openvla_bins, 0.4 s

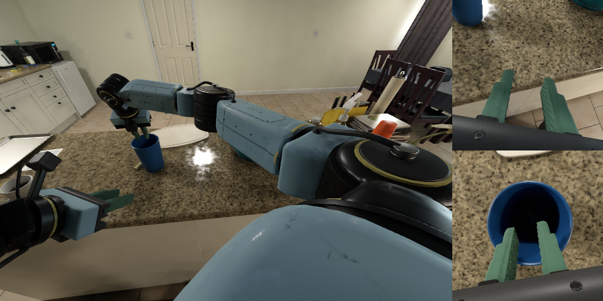R -328 -58 638, -8 54 84, 98 -10 16, 23. L -240 105 371, 25 3 97, 95 20 -25, 32. Camera 540, 0 -77 -64

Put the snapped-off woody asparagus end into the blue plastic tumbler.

141 90 88 88 134 121 53 128 128 128 128 128 128 74
